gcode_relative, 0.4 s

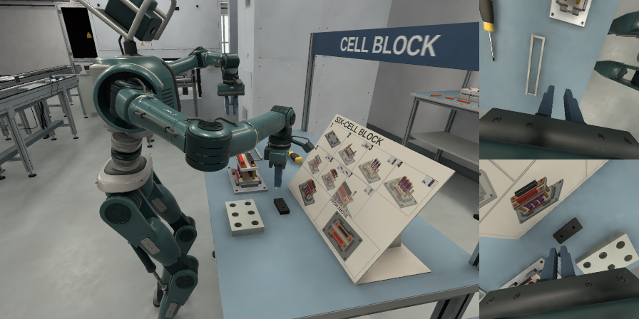R 455 -271 80, 1 0 -100, -43 -90 -1, 8. L 375 160 202, 0 0 -100, -100 0 0, 20. Base. Camera 208 -950 484, 16 89 -42, 98 -18 -1

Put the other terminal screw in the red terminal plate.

T1 G91 G1 X-45.0 Y63.6 Z45.0 A0.0 B0.0 C0.0 S0.4
